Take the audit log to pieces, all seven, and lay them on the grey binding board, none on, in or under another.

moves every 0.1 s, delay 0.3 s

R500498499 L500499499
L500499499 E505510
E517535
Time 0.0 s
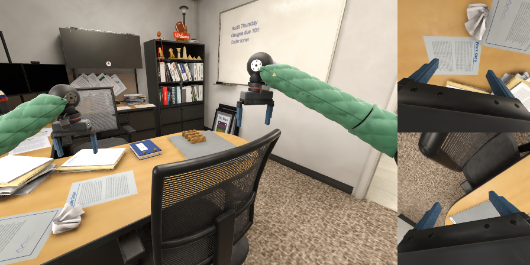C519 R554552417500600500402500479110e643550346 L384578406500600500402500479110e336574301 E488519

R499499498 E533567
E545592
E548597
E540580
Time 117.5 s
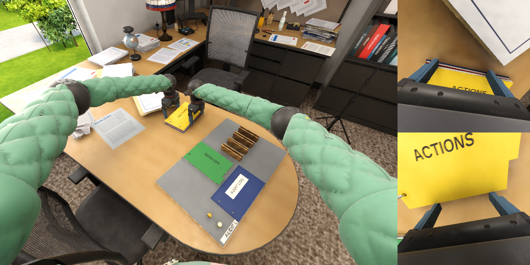C548 R497690447501600499554500584110e577605351 L458689460499600501553500585110e399583357 E502548

L507493496
R496495501
R496496501
hold
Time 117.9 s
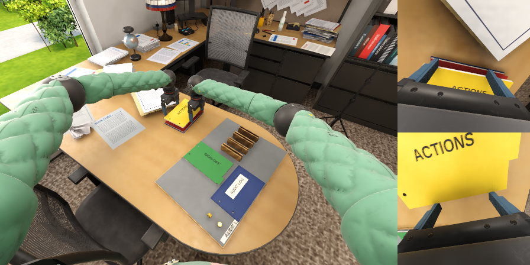C548 R497684447501600499554500584110e578603352 L458684460499600501553500585110e397581357 E502548

R496495500 L507496494
R496490495 L507491490499502499500
R496485487501503502500 L508487483e501498500
R496485472501506502500 L509487472499506499500e492496498
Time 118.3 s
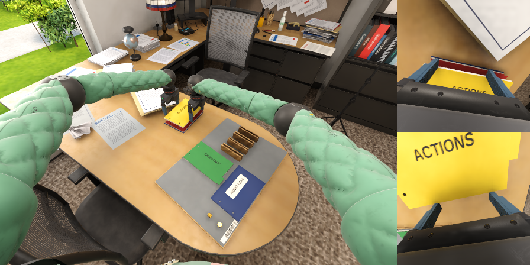C548 R497684447501600499553500585110e579603352 L458684460499600501553500585110e397581357 E502548

R496489459501509501500 L511490463499510499500e487499495
R494493451501515501500 L513495461499515499500e489503495
R492495445501520502500 L514497461498520498500e492504496
R491497445501522502500e517523484 L516499462497522498500e496505497
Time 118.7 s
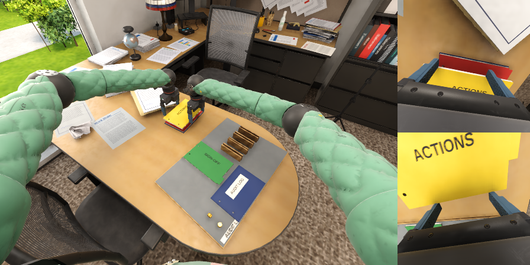C548 R497680435502600499559500581110e589604350 L459680451498600502558500581110e388576355 E502548

R490497447501523502500 L517499463498523499500e497504498
R489497445501525502500 L518500461498524499500e499505499
R489496448501524501500 L519499460498524499500
R488496448501524501500 L519499458498524499500
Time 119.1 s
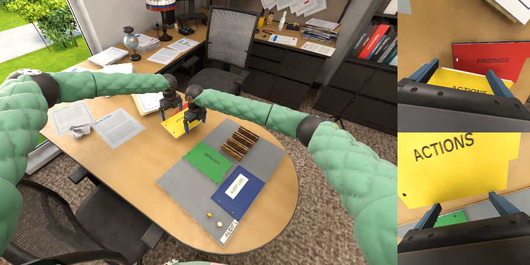C548 R495680414501600500577499564110e598610345 L462679439499600502577500564110e382574353 E502548

R488497450501524501500 L519500457497524499500
R488497451501524501500 L520500456497524499500e501504500
R488498453501523501500 L520500455497523500500e502501501
R487498455501523501500 L519501454498523500500e502502501
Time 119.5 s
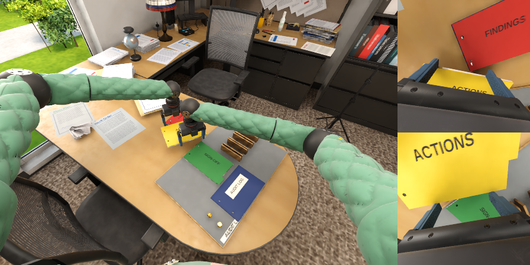C548 R491680391501600499594499534110e604618338 L468679425499600502594500534110e377573351 E502548

R487497456501523501500 L519501453498523500500
R487497457502524500500 L519500451497523500500
R488498457502524500500 L519500449497524500500
R488498459501523500500 L518500448497523500500e505503502
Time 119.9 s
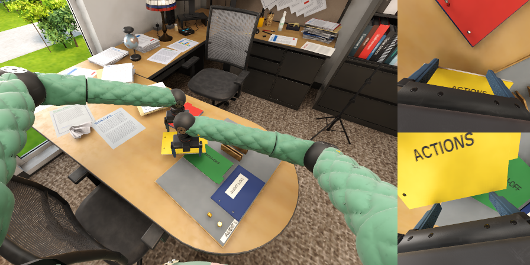C548 R485680369500600499600500502110e605628332 L475679409499600503600500502110e375571351 E502548

R489498461501523500500 L518500448497523500500e506501503
R489498462502524500500e492510493 L518500447498524500500e507502504
R490499463502523500500e493504500 L516501446498523501500e508504503
R492500464501521500500e495499504 L514502446498521501500e508505502
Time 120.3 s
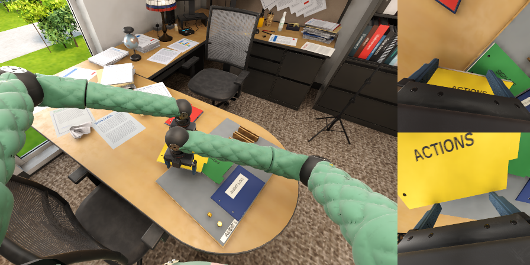C548 R479680348500600499593500464110e601641323 L484679388500600502593500464110e375570351 E502548

R494503464501519499500e495502500 L512506446497518501500e508507503
R497509470501513499500e497508493 L508511454497513501500
R500517475501509499500 L504518461498509501500
R502523485 L501523474
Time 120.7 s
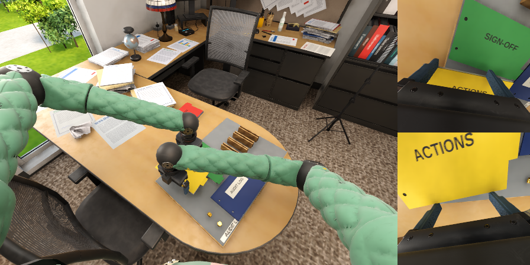C548 R474680333499600499580500441110e599642323 L490680371501600502580501441110e377570352 E502548

R504523497 L499524488
R504519503 L498520494
R504514504 L498515495
R504506503 L498507495
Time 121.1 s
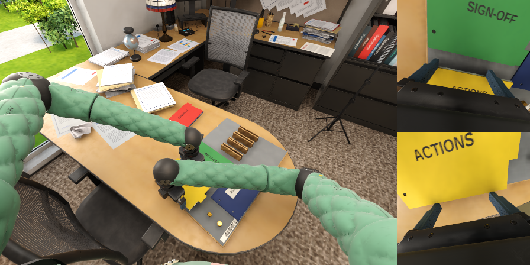C548 R473689323499600499574500433110e598648318 L492689359501600502574500433110e380577353 E502548

L498502494
hold
hold
R501500500 L500501497
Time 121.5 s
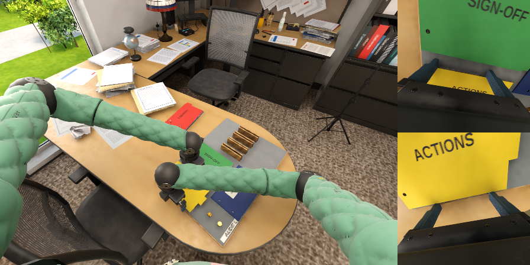C548 R473693323499600499574500433110e598649316 L492693359501600501574500433110e381579352 E502548

R499500498 L503501500
R498499496 L504500502
R498496496 L503496502
R499488497 L502488501
R500479500 L501479501
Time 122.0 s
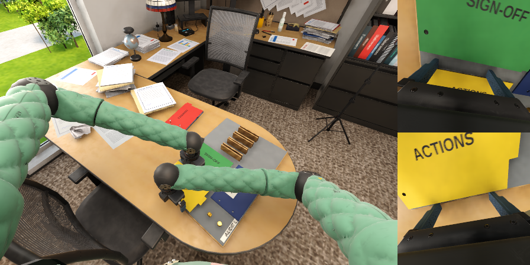C548 R472693323500600500574500432110e597650316 L493693360500600500574500433110e382580353 E502548

R501471508500499500500 L499470510500499500500
R502467517500496500500e502472528 L497467520500496500500
R505474528500490500500e508458537 L493474533500490500500
R509483536500485500500e512460532 L489484544500485501500
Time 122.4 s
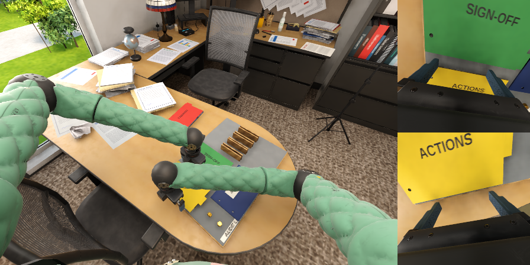C548 R472686324500600500574500433110e596648319 L493686362500600500574500433110e380575353 E502548

R513492540500481500500e515468522 L485492551500481501500e498496500
R516495544500477500500 L482495555500477500500e498500499
R518497547500475500500 L480497555500475500500e497503498
R517498546500475501500 L480498552501475500500e502506500
